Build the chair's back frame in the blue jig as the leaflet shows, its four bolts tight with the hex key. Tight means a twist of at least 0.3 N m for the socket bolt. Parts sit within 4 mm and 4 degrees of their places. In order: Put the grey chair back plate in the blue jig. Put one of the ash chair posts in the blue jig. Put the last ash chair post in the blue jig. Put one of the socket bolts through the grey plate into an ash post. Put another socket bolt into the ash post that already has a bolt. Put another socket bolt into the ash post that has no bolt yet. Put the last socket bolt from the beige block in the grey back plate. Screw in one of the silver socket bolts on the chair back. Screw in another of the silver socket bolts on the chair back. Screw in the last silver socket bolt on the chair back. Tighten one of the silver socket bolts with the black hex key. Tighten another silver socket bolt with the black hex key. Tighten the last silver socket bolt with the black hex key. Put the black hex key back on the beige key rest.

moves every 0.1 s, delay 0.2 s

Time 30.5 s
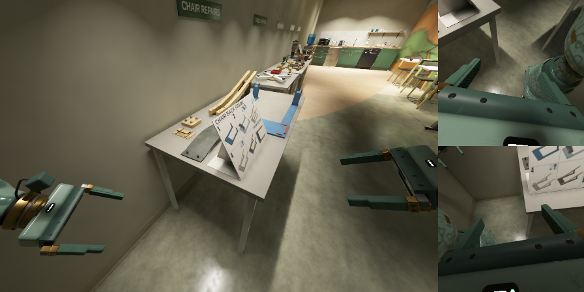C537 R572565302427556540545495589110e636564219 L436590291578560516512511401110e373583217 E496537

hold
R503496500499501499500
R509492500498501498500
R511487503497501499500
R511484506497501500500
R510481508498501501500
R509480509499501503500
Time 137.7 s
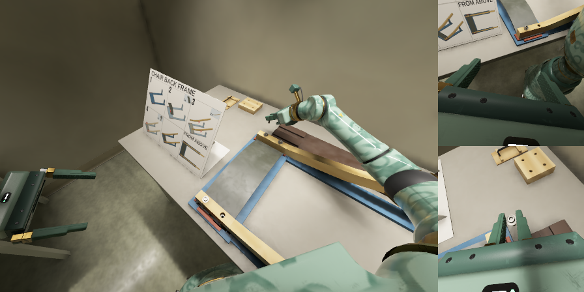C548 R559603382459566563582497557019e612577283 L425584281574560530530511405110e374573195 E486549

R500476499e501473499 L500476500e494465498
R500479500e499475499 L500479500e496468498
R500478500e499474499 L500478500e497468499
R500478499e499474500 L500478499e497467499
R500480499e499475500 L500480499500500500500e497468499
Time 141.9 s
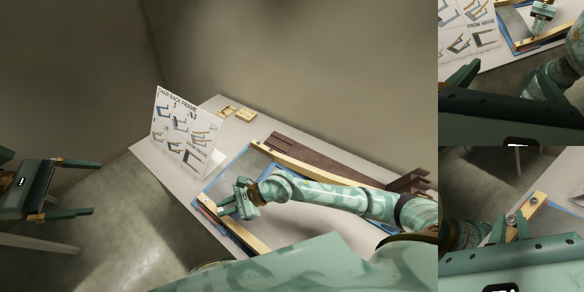C548 R501631288421560489486500599019e613587272 L423586289574560530530511405110e368560201 E486549

R498508500
R499508500
R500507500
R500506500
R500506500
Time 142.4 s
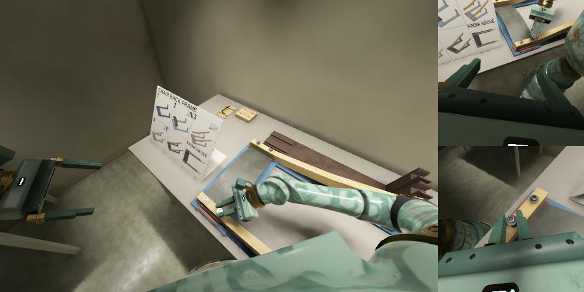C548 R500635288420559489486499599019e612589271 L423586289574560530530511405110e368560201 E486549

R500506500
R501505500
R500504500
R500502500
hold
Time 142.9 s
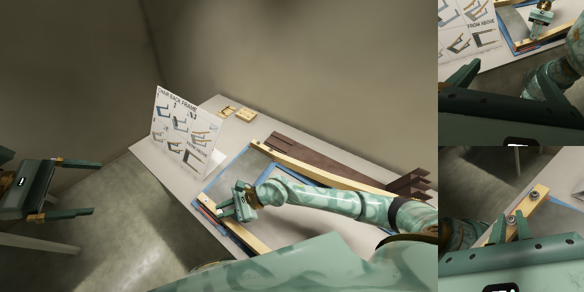C548 R500638288420559489486499599019e611590270 L423586289574560530530511405110e368560201 E486549

hold
Le497491499
Le494478500
Le493470501
Le495473502
Le497480502
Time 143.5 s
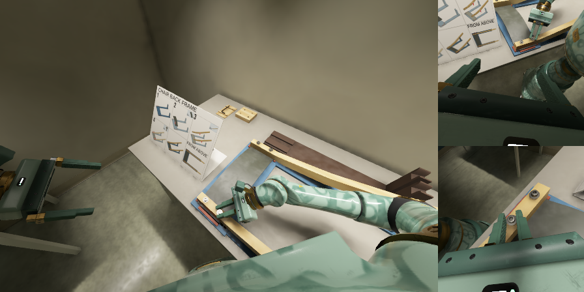C548 R500637288420559489486499599019e611590270 L423586289574560530530511405110e366553201 E486549

Le498484503
Le498486501
hold
L501500499e499493501
L501500499e499493501
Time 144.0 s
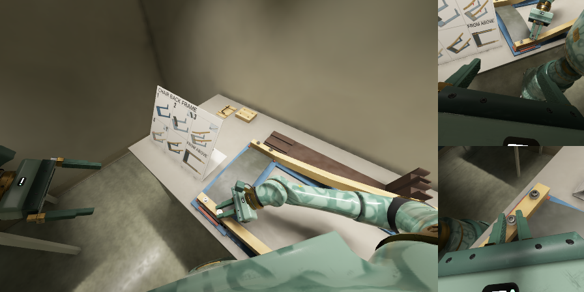C548 R500638288420559489486499599019e611590270 L422586289574560530530511405110e365545202 E486549

L500499500500501500500e499495502
Le499497502
hold
hold
Le499497501
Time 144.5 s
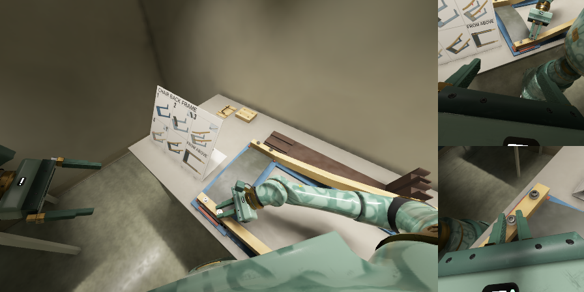C548 R500637288420559489486499599019e611590270 L423586289574560530530511405110e365542203 E486549

hold
hold
hold
hold
R500500500500500500515 L512503504494499499500
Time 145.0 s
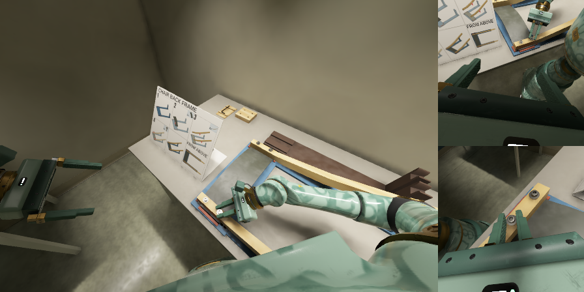C548 R500638288420559489486499599019e611590270 L422586289574560530530510405110e365542203 E486549

R501498500 L525508509487498498494
R504488501 L538515514481497498500
R507477503 L548519516478496499480
R508476506498499499500 L553521515477495502500
R508480511496499498500 L553522513478495506480
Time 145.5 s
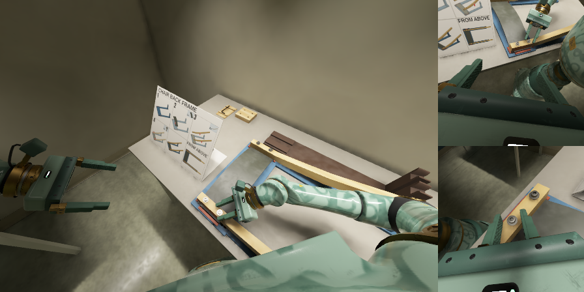C548 R501635288420559489486499599034e613587271 L434591293575563519532489406090e366553220 E486549

R512480523495500496503 L553524512479494509500
R517480536493501493497 L551524510481494512481e528511561
R522482545492503490500 L548526507484493516500
R525486550492504489494 L545527505486492519483
R527491553493506487500 L542529503489491521500
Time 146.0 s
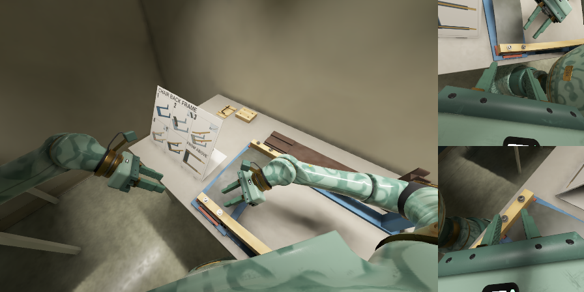C548 R508624301425564484487509599031e614579280 L462604300563577498545461420046e379561252 E486549

R528495555493508486500 L537531502493490523496
R529499555494510485500 L531532500496490524500
R529502554495511484497 L526531499499490524500
R530505553496512482500 L518525499501492519500
R530508554496514481500 L512520499503494515500
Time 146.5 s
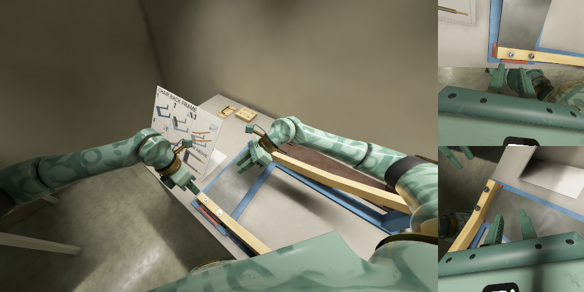C548 R523620329440578484505523597027e610571292 L482621301529596492572473436025e404562276 E486549

R530512552497517480500 L508520498503494514500
R530515550498518479500 L508521497504494514500
R530517546500519478500 L505514498503496509500
R528518540501520478500 L502504499
R522516530502517481500
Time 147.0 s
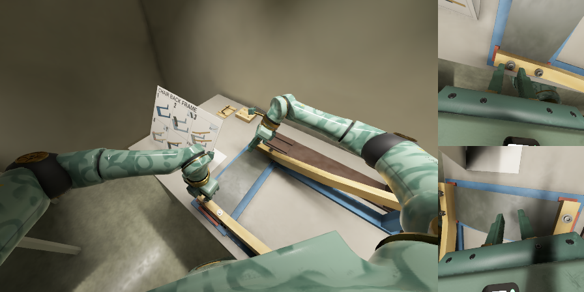C548 R539626357466594491540523589027e598566304 L488633301501600499583499445025e420563283 E486549

R516513522502514485500
R516514520503515485500
R516515519503515485500
R510511512503510490500
hold
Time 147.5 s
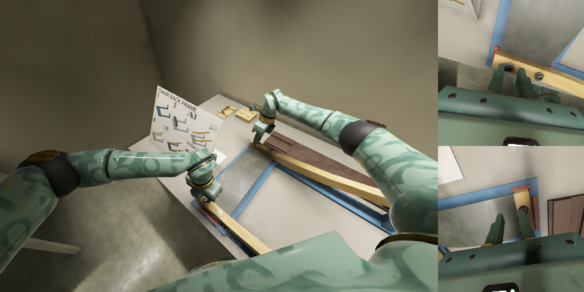C548 R550633371494600498570505572027e586565310 L488633301500600499584500445025e420563283 E486549

hold
hold
hold
hold
R500500499
